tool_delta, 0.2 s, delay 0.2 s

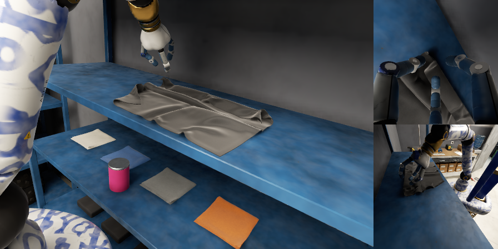R -68 109 784, 22 75 63, 97 -13 -19, 42, tips 0 -29 147, 25 14 146, -25 15 147. Camera 1424, 4 39 92, 100 -10 0

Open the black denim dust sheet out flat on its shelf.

R491496528498477498508t500497500i504502500m496502500
